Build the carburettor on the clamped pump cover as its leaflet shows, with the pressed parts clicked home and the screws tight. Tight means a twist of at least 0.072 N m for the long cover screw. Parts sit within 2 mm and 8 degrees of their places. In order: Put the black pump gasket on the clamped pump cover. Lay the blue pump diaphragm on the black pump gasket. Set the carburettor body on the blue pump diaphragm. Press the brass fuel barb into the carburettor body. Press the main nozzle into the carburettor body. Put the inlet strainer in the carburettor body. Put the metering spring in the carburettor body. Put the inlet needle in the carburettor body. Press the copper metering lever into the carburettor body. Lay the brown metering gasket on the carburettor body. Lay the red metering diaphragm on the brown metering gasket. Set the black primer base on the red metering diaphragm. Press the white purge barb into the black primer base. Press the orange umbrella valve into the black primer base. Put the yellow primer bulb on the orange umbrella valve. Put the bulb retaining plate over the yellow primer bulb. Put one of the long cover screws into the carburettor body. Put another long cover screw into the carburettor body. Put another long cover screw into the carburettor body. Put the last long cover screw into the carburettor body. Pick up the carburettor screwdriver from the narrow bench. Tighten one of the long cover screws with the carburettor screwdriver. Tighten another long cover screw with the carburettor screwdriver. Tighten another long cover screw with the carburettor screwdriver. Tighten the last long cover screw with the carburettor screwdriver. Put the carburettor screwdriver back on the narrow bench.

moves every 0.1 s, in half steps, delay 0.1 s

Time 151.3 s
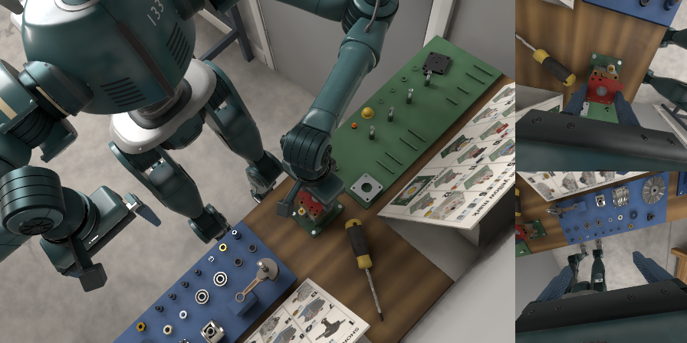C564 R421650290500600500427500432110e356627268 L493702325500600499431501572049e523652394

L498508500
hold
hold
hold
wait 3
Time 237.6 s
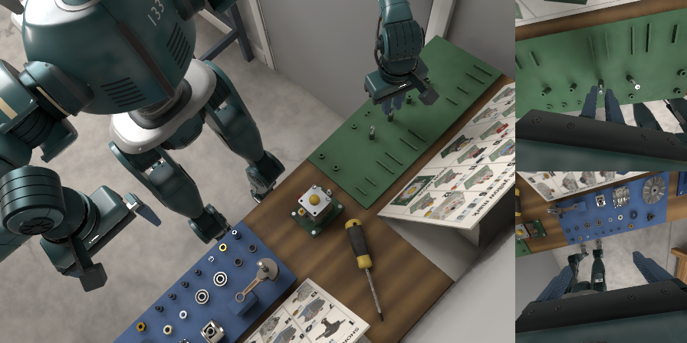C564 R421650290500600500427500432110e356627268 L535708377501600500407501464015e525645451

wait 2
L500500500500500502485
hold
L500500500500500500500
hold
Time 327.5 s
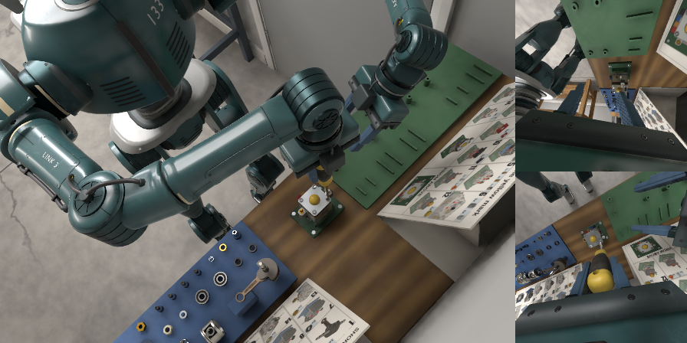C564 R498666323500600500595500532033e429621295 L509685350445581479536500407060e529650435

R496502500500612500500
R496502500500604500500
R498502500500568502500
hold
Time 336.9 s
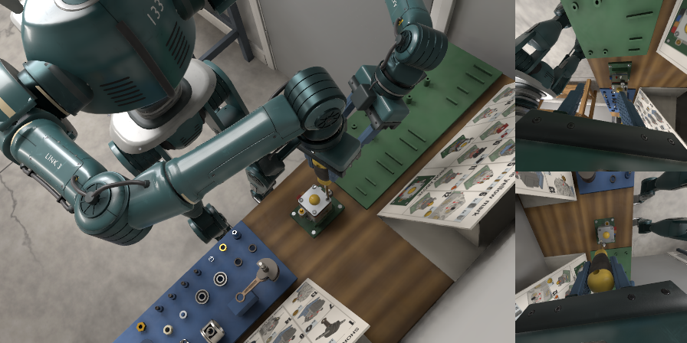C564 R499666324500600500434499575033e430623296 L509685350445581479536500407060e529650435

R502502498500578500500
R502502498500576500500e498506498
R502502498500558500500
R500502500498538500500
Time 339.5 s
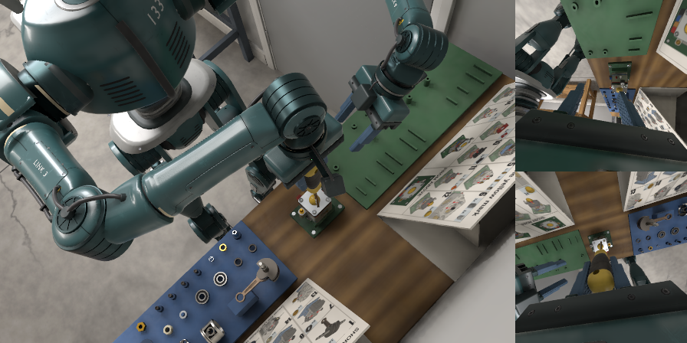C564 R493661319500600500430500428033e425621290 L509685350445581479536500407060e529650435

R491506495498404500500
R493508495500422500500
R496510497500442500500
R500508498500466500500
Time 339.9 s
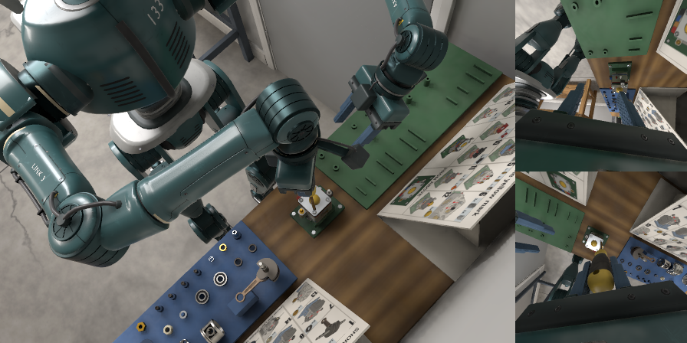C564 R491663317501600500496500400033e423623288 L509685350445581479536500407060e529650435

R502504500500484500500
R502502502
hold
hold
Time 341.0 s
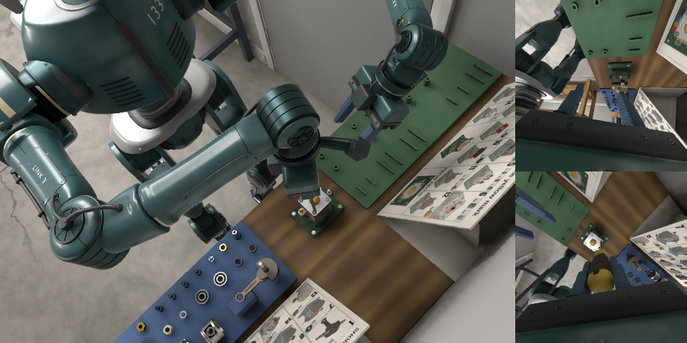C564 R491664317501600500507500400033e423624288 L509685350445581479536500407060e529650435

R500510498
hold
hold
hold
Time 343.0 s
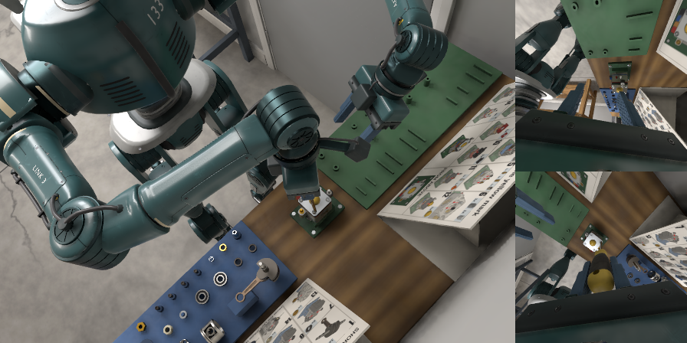C564 R491664317501600500507500400033e423624288 L509685350445581479536500407060e529650435

R499506494
hold
R503506496
R504504498
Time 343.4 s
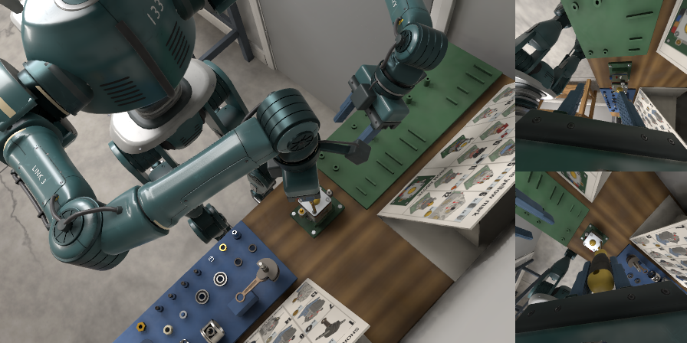C564 R491665316501600501507501400033e423624288 L509684350445581479536500407060e529650435

R506504499
hold
R502504502
R500504502
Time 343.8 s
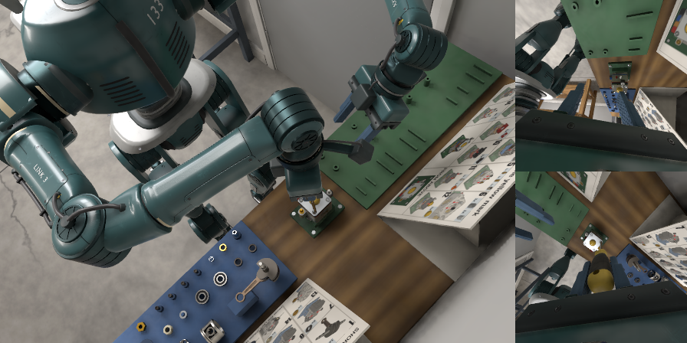C564 R491665317499600500507500400033e424624289 L509684350445581479536500407060e528650435

R498504502
R496504500
R496504500
R496504499
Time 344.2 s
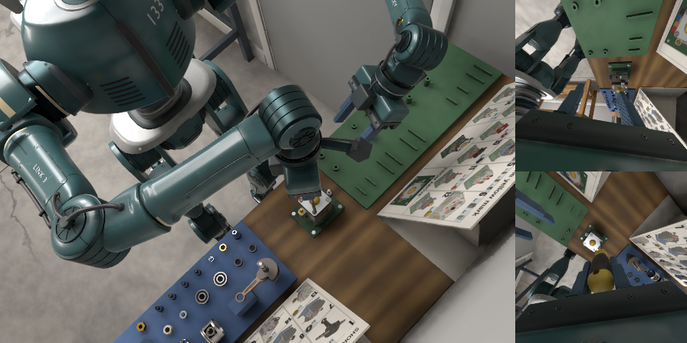C564 R491665317501600499507499400033e423624288 L509685350445581479536500407060e529650435

R498506496
R497506494
R499506494
R503506494
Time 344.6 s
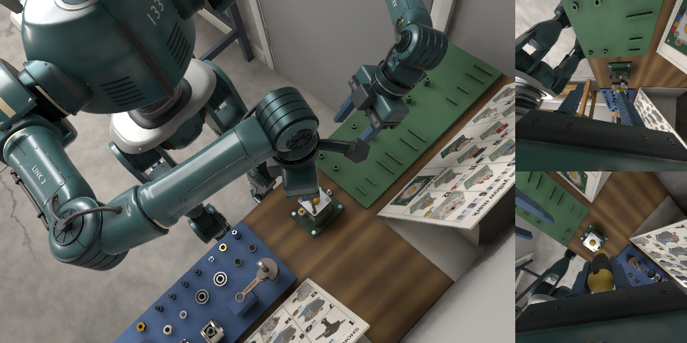C564 R491665317501600500508500400033e422624288 L509684350445581479536500407060e529650435

hold
R502508498
R500508502
hold
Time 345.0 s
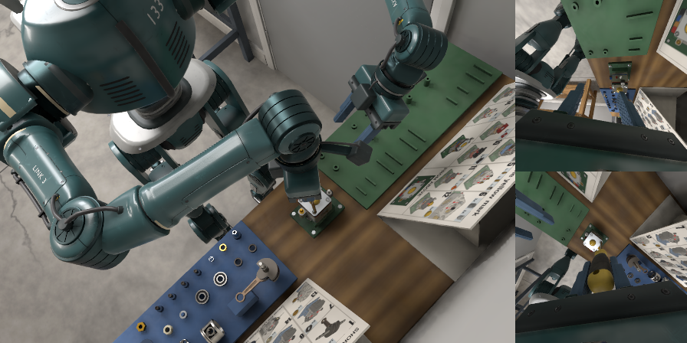C564 R491665316500600501507501400033e423624288 L509684350445581479536500407060e529650435

hold
hold
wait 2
R500508500498516500500
R500508500498536500500
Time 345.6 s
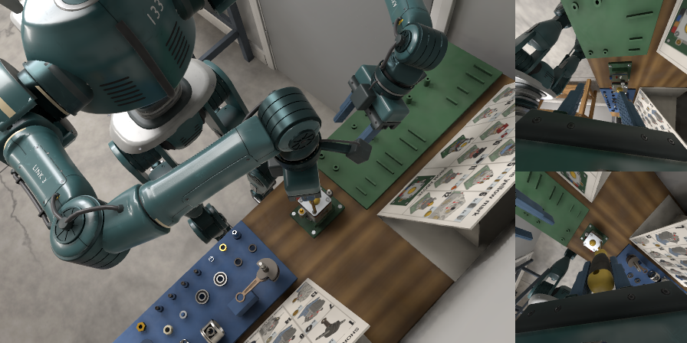C564 R491665317500600500506500400033e423624288 L509684350445581479536500407060e529650435

R498508500500564500500
R496508500500590500500
R496508500500604502500
R498508500500606502500
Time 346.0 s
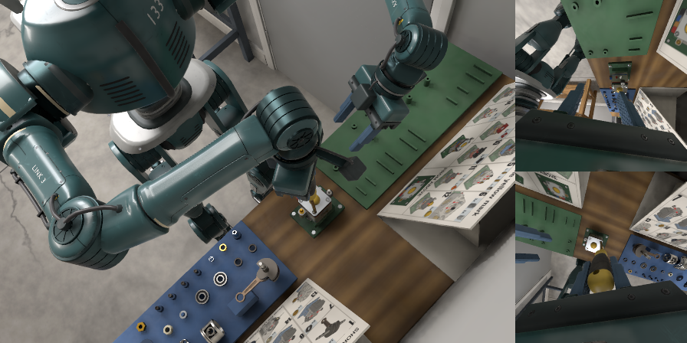C564 R491665317501600500466500406033e423623288 L509685350445581479536500407060e529650435

R498508500500606502500
R498508500500606502500
R496508500500608502500
R496508502500608502500
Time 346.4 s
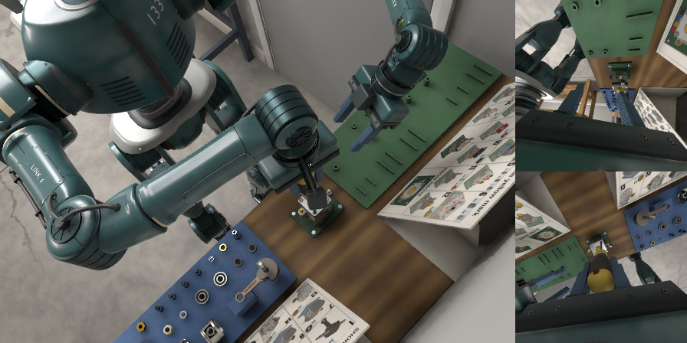C564 R491665317501600499410501456033e422622288 L509684350445581479536500407060e529650435

R496510502502606504500
R496510502502606504500
R496510502502608504500
R496510502502608504500
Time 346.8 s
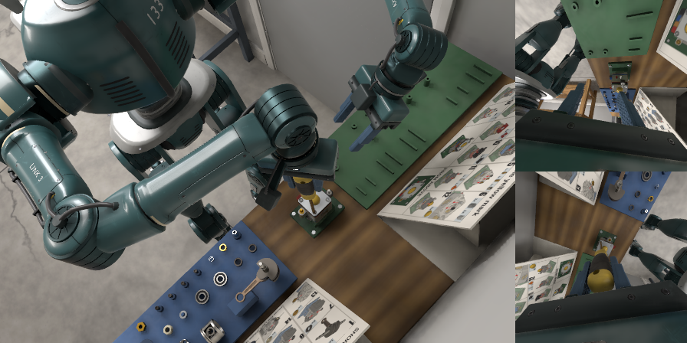C564 R491665318501600499408502539033e422621288 L509684350445581479536500407060e529650435

R498510502502606502500
R499510504502606502500
R500510504502606502500
R500510504504608501500
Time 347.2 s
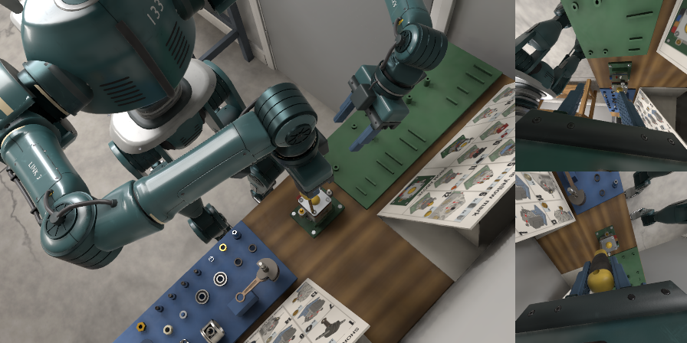C564 R491665318501600499453502588033e422620288 L509684350445581479536500407060e529650435

R502510504504606501500
R502510504504606500500
R504508503502606500500
R504508503502608500500
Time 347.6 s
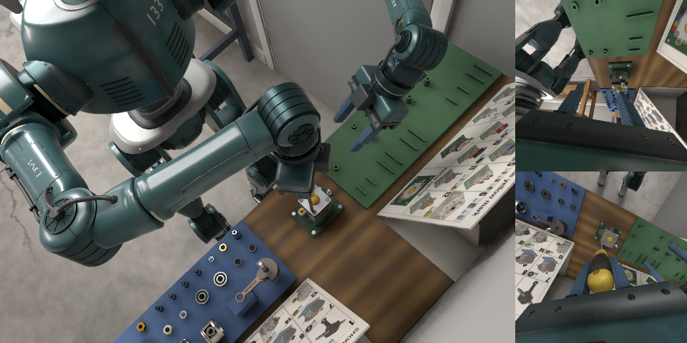C564 R491665318500600499536501593033e423618289 L509684350445581479536500407060e528650435

R504508501502608498500
R504510500502606498500
R504510498502606498500
R504508498502608498500
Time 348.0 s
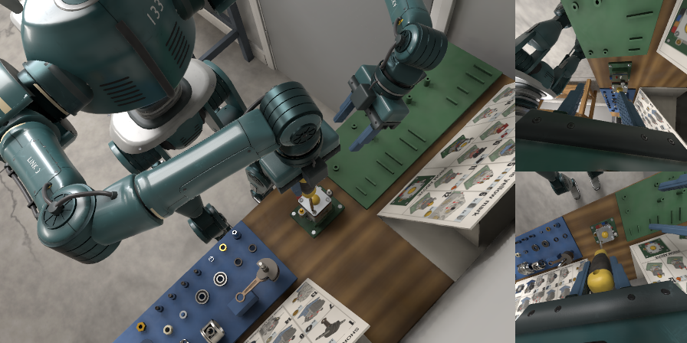C564 R491665318499600500591501542033e423617290 L509684350445581479536500407060e529650435

R504510498500606498500
R504510498500606498500
R503510496498608498500
R501510496498602498500
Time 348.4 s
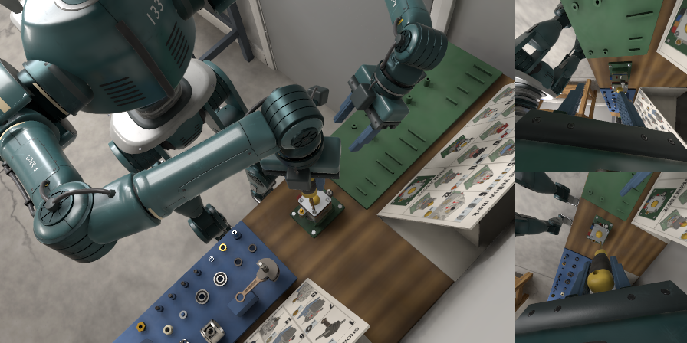C564 R491665317499600501595501468033e422615290 L509684350445581479536500407060e529650435

R501510496498564498500
R501510496498526498500
hold
hold
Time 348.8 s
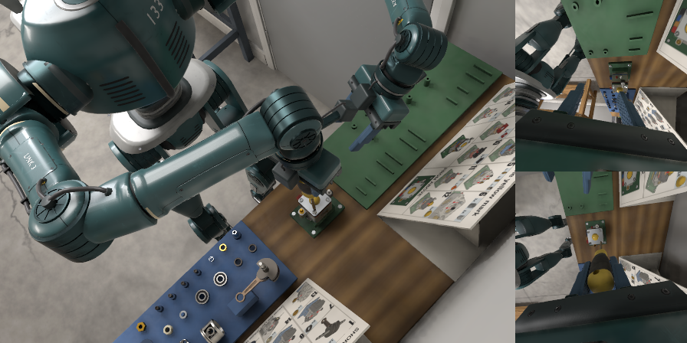C564 R491665317500600501576501435033e422615289 L509684350445581479536500407060e529650435

R502502498
R500496498498492498500
R500494500498454498500
R500496502498414498500
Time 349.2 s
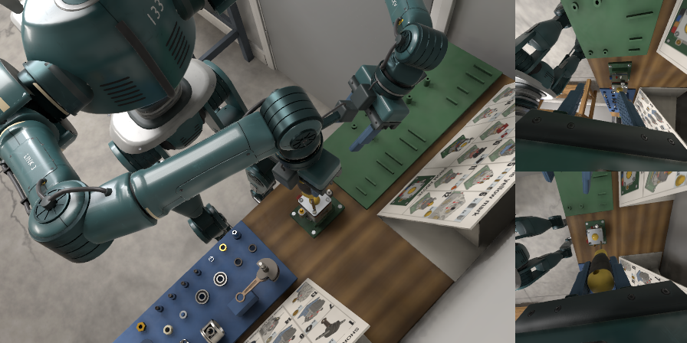C564 R491665317500600501577501436033e422615289 L509685350445581479536500407060e529650435

R500498504500392500500
R500500504500388500500
R500500504500386500500
R499500504500386500500
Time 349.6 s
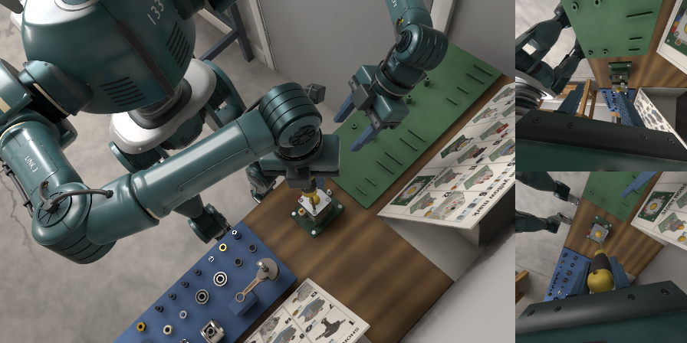C564 R492664318500600500599500511033e422617289 L509684350445581479536500407060e529650435

R498500502500386500500
R498500502500388500500
R498500500500388500500
R498500500500386500500
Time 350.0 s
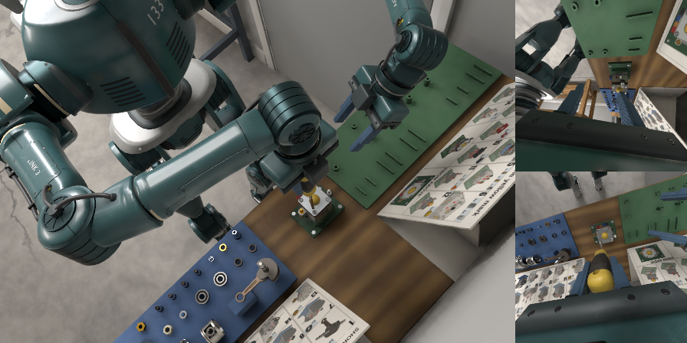C564 R491664318500600500568500573033e423618289 L509684350445581479536500407060e529650435

R496500500500388500500
R498500500500388500500
R498500498500386500500
R498500498500386500500
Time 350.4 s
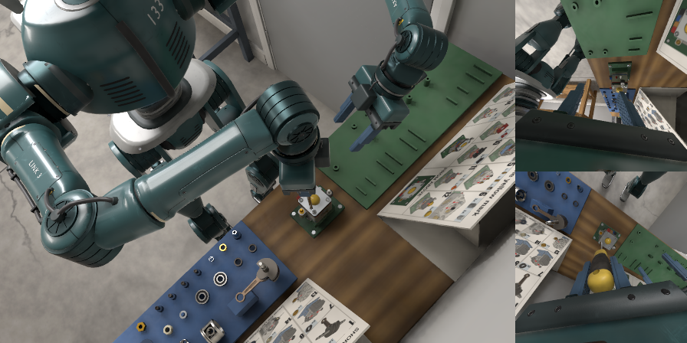C564 R491664318500600500483500598033e423620288 L509685350445581479536500407060e529650435

R498500498500388500500
R500498498500386500500
R500498496500386500500
R500500496500388500500
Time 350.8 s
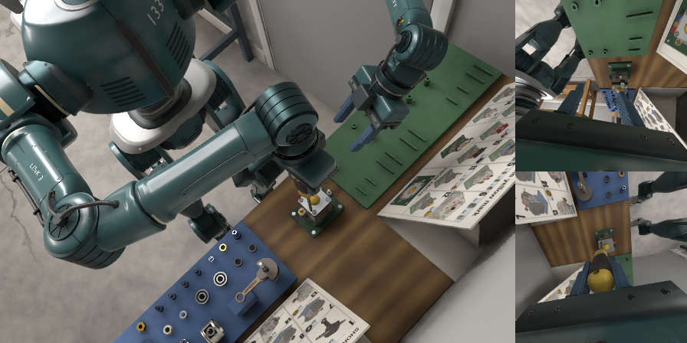C564 R490664318500600500416500554033e422621288 L509685350445581479536500407060e529650435

R500502498500388500500
R500502498500386500500
R500500498500386500500
R500500498500386500500
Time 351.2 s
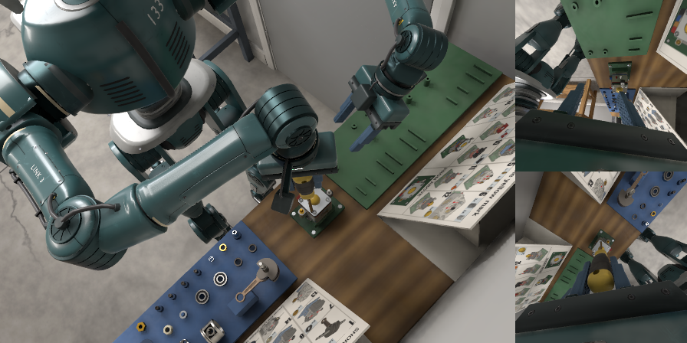C564 R490664317500600500403500476033e422623288 L509685350445581479536500407060e529650435

R502500500500388500500
R504502498500396500500
R502506498498432500500
R500510498498480500500
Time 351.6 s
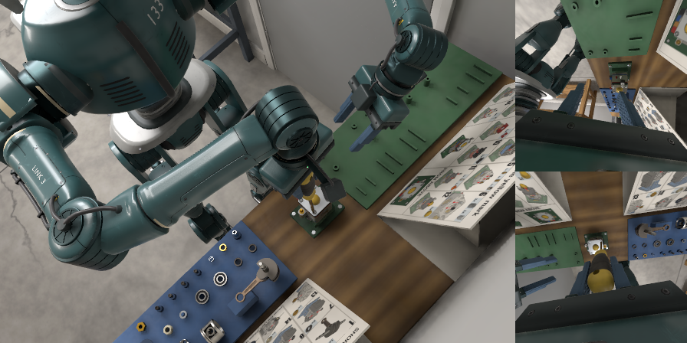C564 R491664317500600500441500419033e423624288 L509685350445581479536500407060e529650435

R498510500500540500500
R498510500500588500500
R498508502500610502500
R498508502500614502500
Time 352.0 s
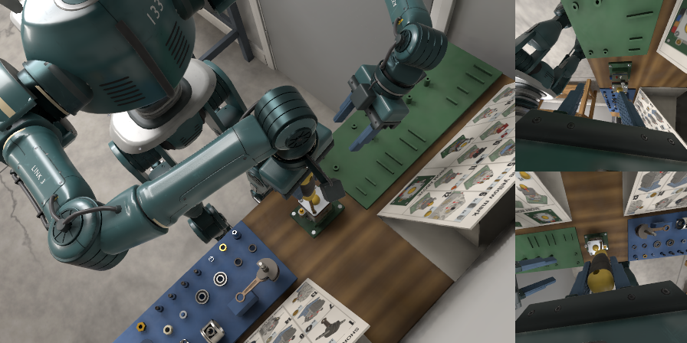C564 R490665317501600499420500439033e422623288 L509684350445581479536500407060e529650435

R498508502500616502500
R498508502500616500500
R498508502500616500500
R498508500502616502500
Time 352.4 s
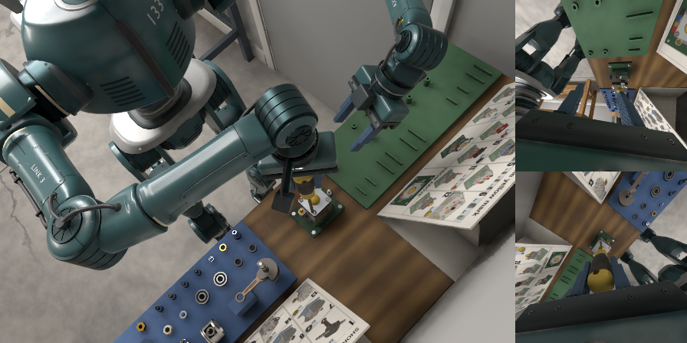C564 R490665318500600499400500506033e422623288 L509685350445581479536500407060e529650435

R500508500502616502500
R500510502500616502500
R500508502500616502500
R500508500500616502500
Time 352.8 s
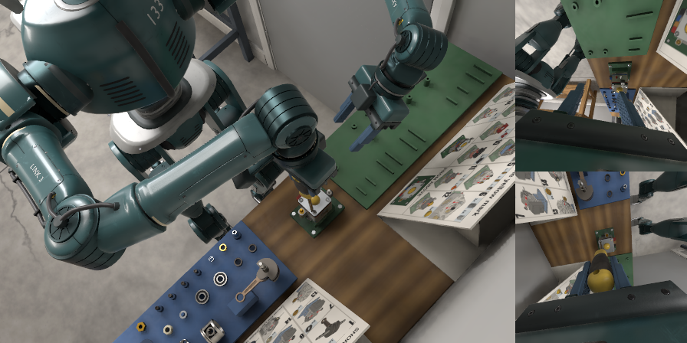C564 R491665318501600500445500583033e422621288 L509684350445581479536500407060e529650435

R500508500500616502500
R500508500500616502500
R500508500500614502500
R500508500500616502500
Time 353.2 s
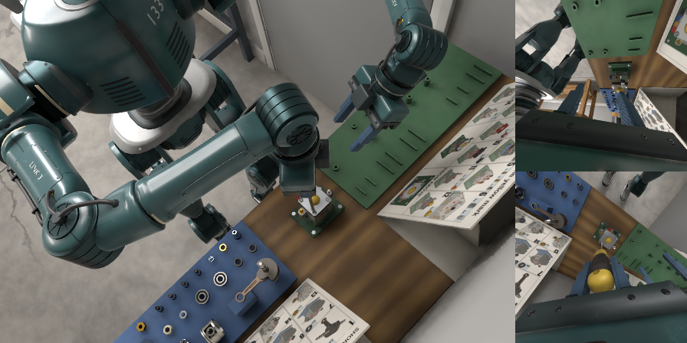C564 R491665318501600500513500599033e422620288 L509685350445581479536500407060e529650435

R500508500500616502500
R500508498500616502500
R500508498502616502500
R500508498502616502500
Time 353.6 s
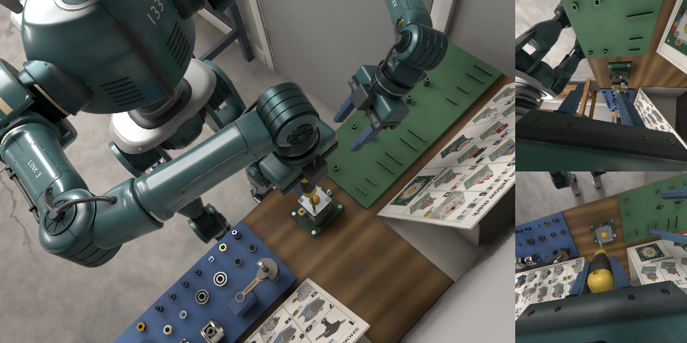C564 R491665318501600500581499559033e422619288 L509684350445581479536500407060e529650435

R500508500502616502500
R500508500500616502500
R500508500502616502500
R498508500502608502500e498486502
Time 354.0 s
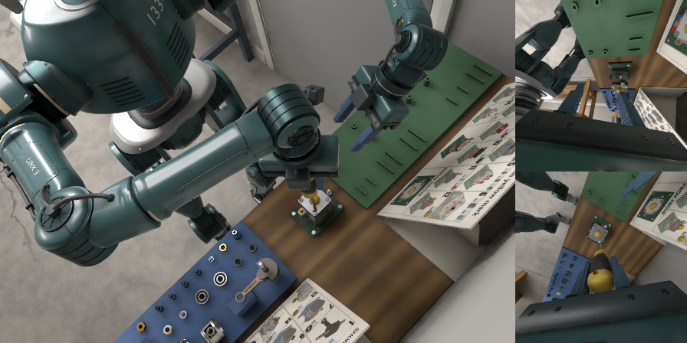C564 R492665317501600499596499470033e422617289 L509684350445581479536500407060e529650435

R498508500502570502500
hold
hold
hold
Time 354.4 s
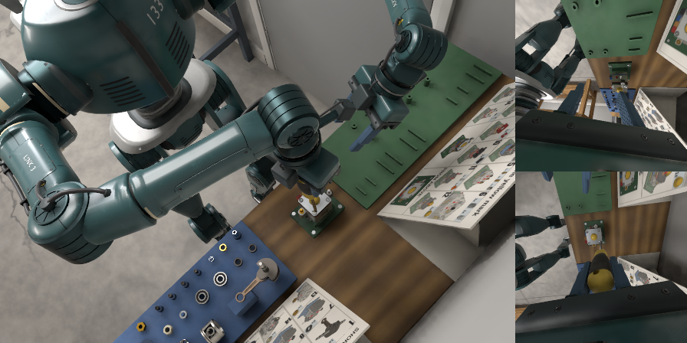C564 R491665317501600499576499435033e422615289 L509685350445581479536500407060e529650435

R500504502
R500502502502498502500
R498498500500482502500
R498496500500464502500
R500494500500440500500
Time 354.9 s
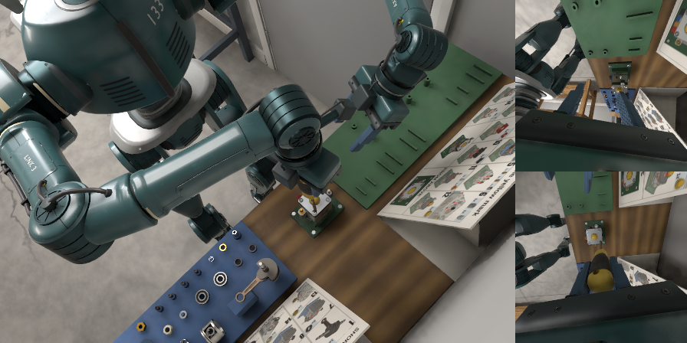C564 R491665317500600499582499442033e422615289 L509685350445581479536500407060e529650435

R502496500500420500500
R500496500500406500500
R500496500500398500500
R500496500500396500500
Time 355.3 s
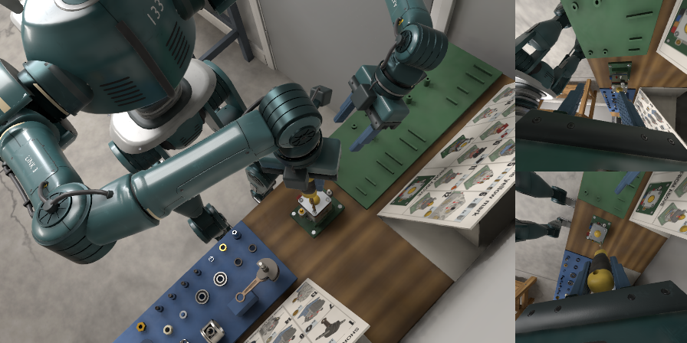C564 R491664317500600500599500489033e422616289 L509684350445581479536500407060e529650435

R500498500500396500500
R500498500500394500500
R500496500500394500500
R500496500500394500500
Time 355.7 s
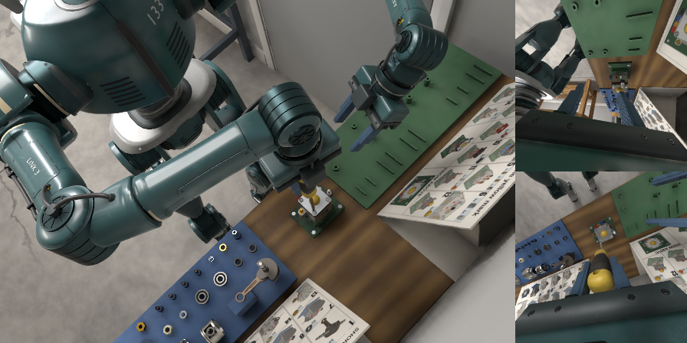C564 R492663317500600500573500568033e422618289 L509685350445581479536500407060e529650435

R500496502500394500500
R500498500500394500500
R500496500500394500500
R500496500500394500500
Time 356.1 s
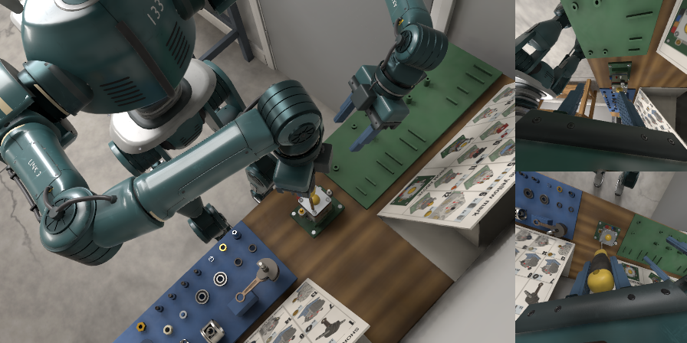C564 R492662317500600500516500599033e423619289 L509685350445581479536500407060e529650435

R498496500500394500500
R498496500500394500500
R498496500500394500500
R498498502500394500500
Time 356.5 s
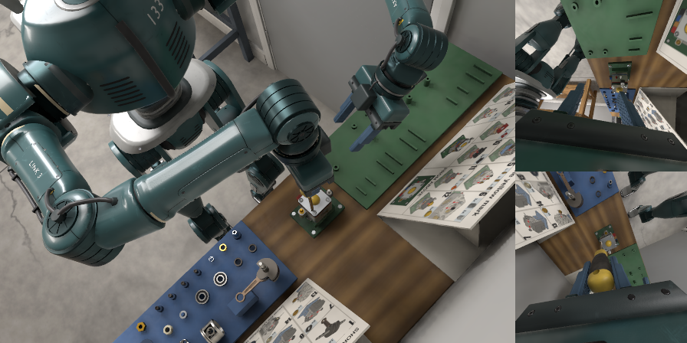C564 R491662317500600500443500582033e423620289 L509685350445581479536500407060e529650435

R498500502500394500500
R498500500500394500500
R500502500500394502500
R500502500500394502500
